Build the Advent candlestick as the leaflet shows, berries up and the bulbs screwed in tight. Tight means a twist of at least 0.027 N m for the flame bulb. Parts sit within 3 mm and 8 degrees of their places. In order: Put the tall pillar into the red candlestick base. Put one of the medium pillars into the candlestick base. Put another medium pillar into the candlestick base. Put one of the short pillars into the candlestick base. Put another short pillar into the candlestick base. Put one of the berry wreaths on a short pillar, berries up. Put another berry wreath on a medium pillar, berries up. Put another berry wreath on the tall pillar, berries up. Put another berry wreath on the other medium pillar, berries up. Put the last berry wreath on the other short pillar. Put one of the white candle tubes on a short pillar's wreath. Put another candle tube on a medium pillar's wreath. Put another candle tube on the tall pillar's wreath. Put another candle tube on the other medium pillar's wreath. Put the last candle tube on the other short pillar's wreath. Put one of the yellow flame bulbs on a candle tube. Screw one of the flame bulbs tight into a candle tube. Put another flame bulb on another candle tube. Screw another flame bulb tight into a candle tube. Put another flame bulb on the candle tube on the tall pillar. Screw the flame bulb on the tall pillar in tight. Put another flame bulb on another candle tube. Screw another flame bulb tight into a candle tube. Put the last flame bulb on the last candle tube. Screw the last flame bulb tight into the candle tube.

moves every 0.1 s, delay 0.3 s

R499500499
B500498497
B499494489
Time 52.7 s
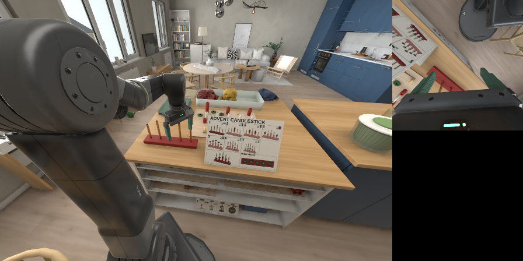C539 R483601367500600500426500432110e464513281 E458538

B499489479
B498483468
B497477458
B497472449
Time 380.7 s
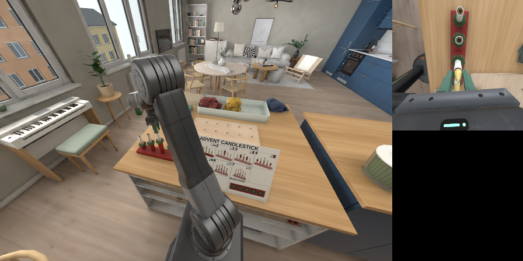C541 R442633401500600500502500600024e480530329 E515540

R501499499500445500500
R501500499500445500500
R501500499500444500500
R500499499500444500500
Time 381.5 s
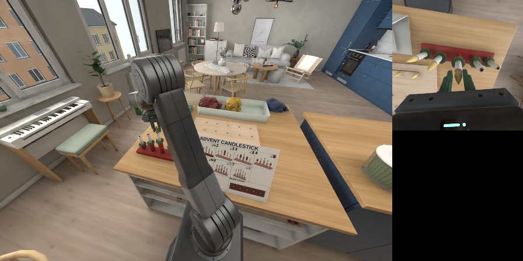C541 R442633401500600500401500483024e480530329 E515540

R501499499500445500500
R501499499500445500500
R501499499500444500500
R501499499500444500500
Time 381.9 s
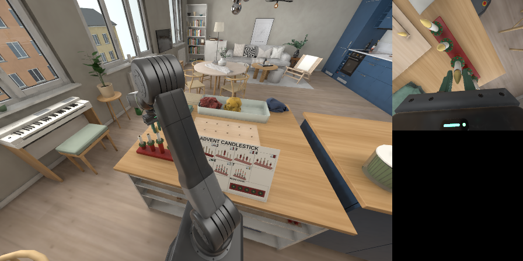C541 R442633401500600500438500422024e480530329 E515540

R501499499500444500500
R500499499500444500500
R500500499500445501500
R501500499500445501500
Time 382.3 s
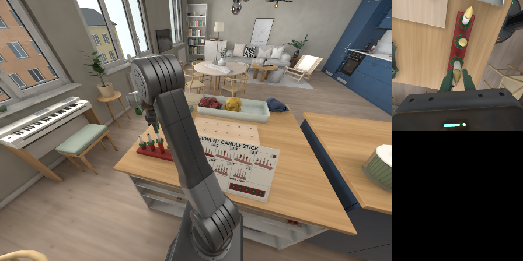C541 R442633401500600500516500401024e480530329 E515540

R501499500500444500500
R501499499501444500500
R500499499500445500500
R501499499500445500500
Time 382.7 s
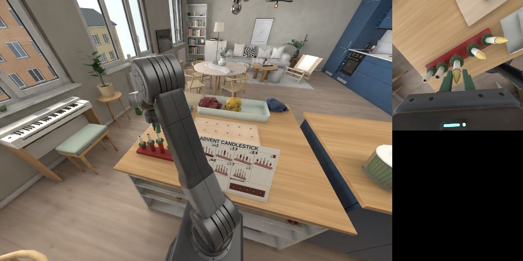C541 R442633401500600500583500445024e480530329 E515540

R501499499500448500491
R502499499500467500500
R501499499500487500500
hold
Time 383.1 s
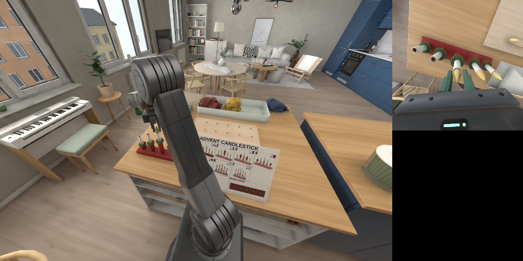C541 R441633401500600500597500523024e480530329 E515540

hold
hold
hold
hold
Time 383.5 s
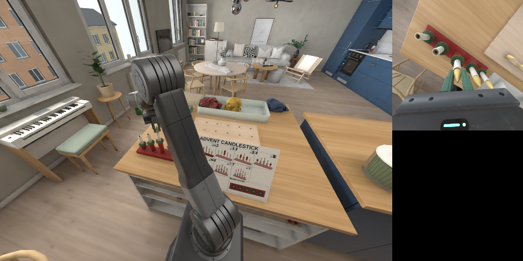C541 R442633401501600500590500543018e480530329 E515540

R501499499500523501500
R501499499500546500500
R502499499500555500500
R502499499501556500500
R502500499500556500500
R503500499500555499500
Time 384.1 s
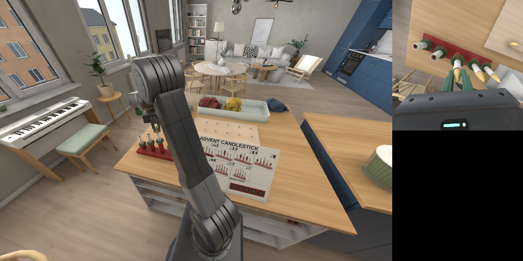C541 R441633401500600500599500511018e480530329 E515540

R503500499500555499500
R503500499500556499500
R504500499499556500500
R504500498499556500500
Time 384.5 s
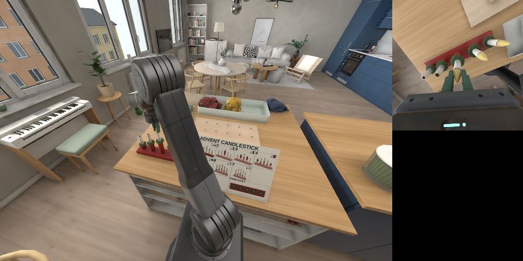C541 R441633401500600500576500434018e480530329 E515540

R503500498500556499500
R503500498500556499500
R503500498499556499500
R503500498499556500500
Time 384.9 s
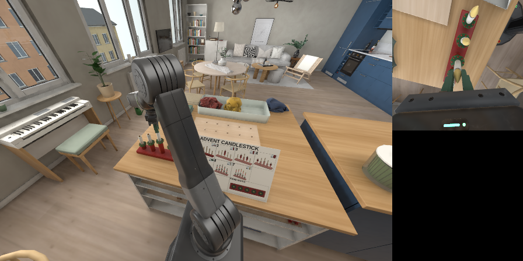C541 R441633401499600500503500400018e480530329 E515540

R502500497499555500500
R502500497499555499500
R502500498499556499500
R502500498500556500500
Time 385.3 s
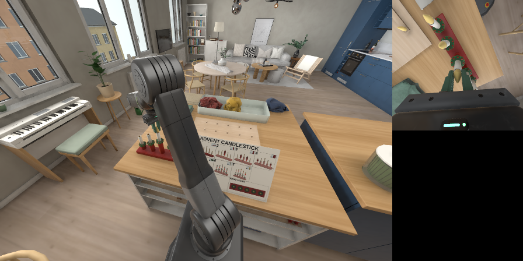C541 R442633401499600500428500431018e480530329 E515540

R502500498500556500500
R502500497499556500500
R502500497499556500500
R503500498499555500500
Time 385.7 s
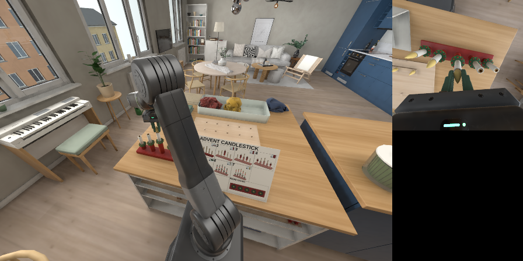C541 R441633401499600501400499506018e480530329 E515540

R503500498500555499500
R502500498500556499500
R502500497499556500500
R502500498499556500500
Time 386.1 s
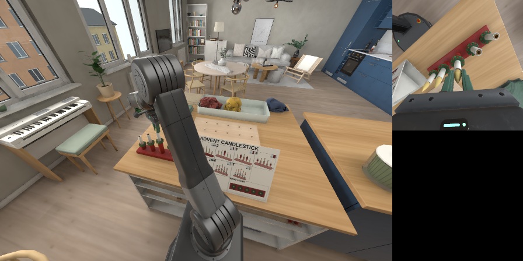C541 R442633401499600500437499578018e480530329 E515540

R502500498500556500500
R502500498500552499507
R502500498500533499500
R502500498500513500500
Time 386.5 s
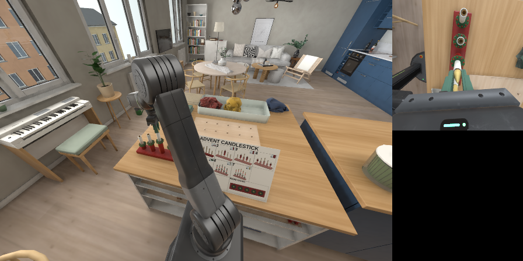C541 R441633401500600500515500599018e480530329 E515540

hold
hold
hold
hold
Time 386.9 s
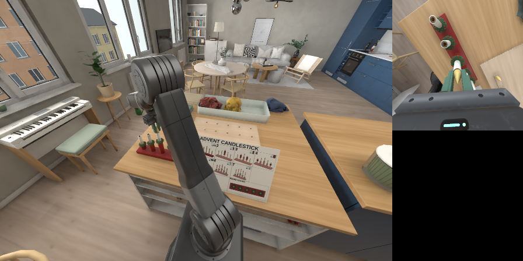C541 R441633401500600501561500579018e480530329 E515540

hold
hold
R501499499500477500500
R501499499500454500500
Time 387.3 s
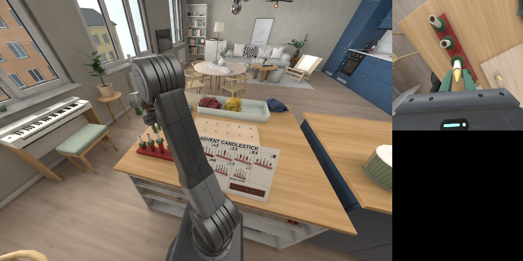C541 R442634401500600500562500579025e480530329 E515540

R501499499500445500500
R501499499500444500500
R501499499500444500500
R501499499500444500500
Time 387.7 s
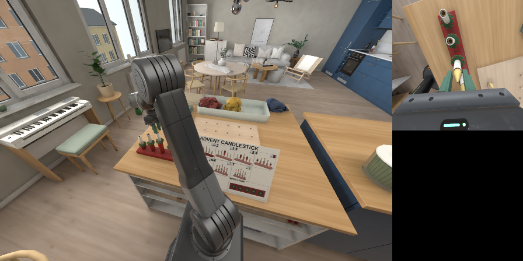C541 R442634401500600500532500595025e480530329 E515540

R500499498500445500500
R500499498500445500500
R501499499500444500500
R501499499500444500500
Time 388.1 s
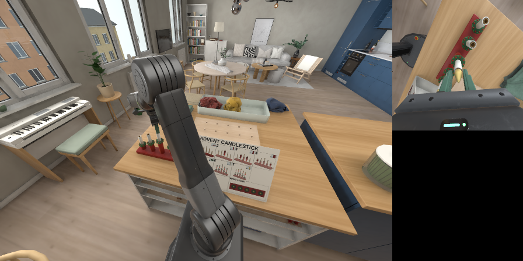C541 R442633401500600500452500588025e480530329 E515540

R501499499500445500500
R500499499500445500500
R501499499500444500500
R501499499500444500500
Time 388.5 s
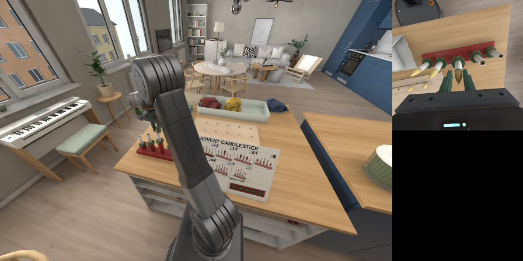C541 R442633401500600500403500524025e480530329 E515540

R501499500500444500500
R501499500500444500500
R501500499500445500500
R501500499500445500500
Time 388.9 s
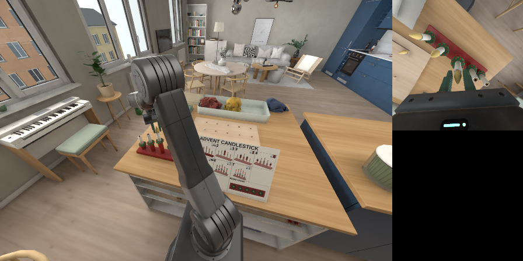C541 R442633401500600500417500444025e480530329 E515540

R501500499500444500500
R501500499500444501500
R501499498500445501500
R501499499501445500500
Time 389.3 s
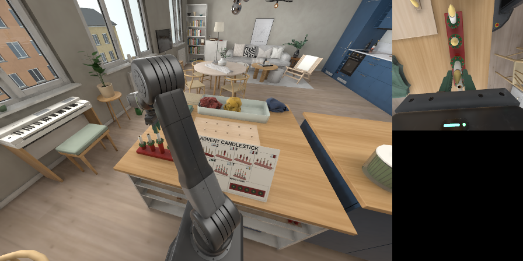C541 R442633401500600500485500401025e479530329 E515540

R501499499501444500500
R500499499500444500500
R500499499500445500500
R501499499500445500500
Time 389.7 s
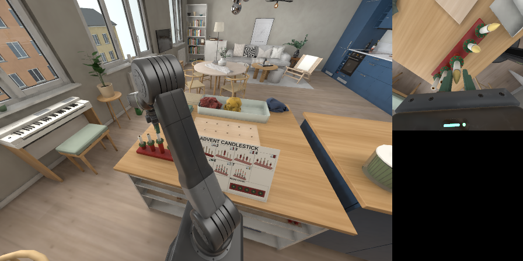C541 R442634401500600500562500422025e480530329 E515540

R501499498500444500500
R501499498500448500491
R501499499500467500500
R501499500500487500500
